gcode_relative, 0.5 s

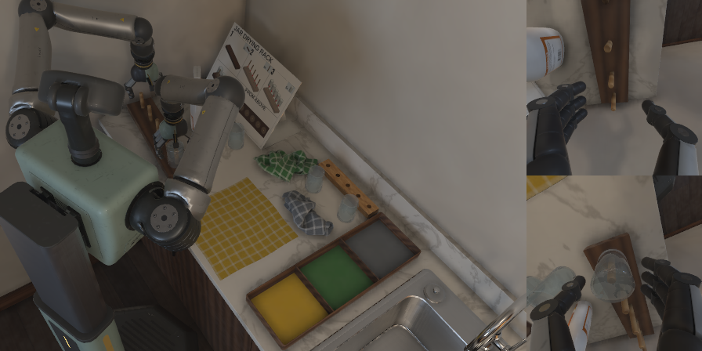R 467 127 1016, 3 7 -100, -77 64 2, 83, tips 0 -53 145, 23 47 147, 0 48 147, -23 48 147. L 556 333 1093, 9 15 -98, -84 55 0, 83, tips 0 51 145, 23 -49 147, 0 -49 147, -23 -49 147. Base. Camera -400 -730 2320, 56 32 -76, 57 -82 8

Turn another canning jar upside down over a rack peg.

T1 G91 G1 X1.6 Y-1.4 Z27.4 A0.0 B0.0 C0.0 S80.0
T1 M100 (thumb) 0.0 2.3 -0.1
T2 G91 G1 X0.0 Y0.0 Z0.0 A0.0 B0.0 C0.0 S82.0
